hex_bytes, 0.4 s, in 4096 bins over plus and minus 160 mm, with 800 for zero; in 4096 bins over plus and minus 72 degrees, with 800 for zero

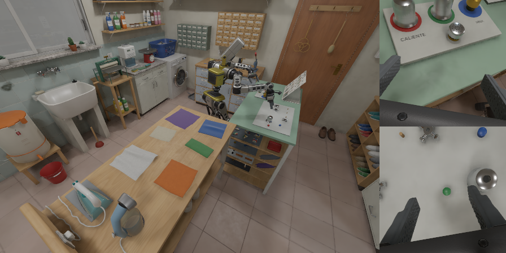R 815 810 1337, 35 91 -20, -49 0 -87, 66. L 872 845 2015, 34 63 -70, -90 0 -43, 110. Base. Camera 1797, 0 63 78, 100 -1 0

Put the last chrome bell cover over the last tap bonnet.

7FAB0B97F80080080065C800800800800800800000800800800
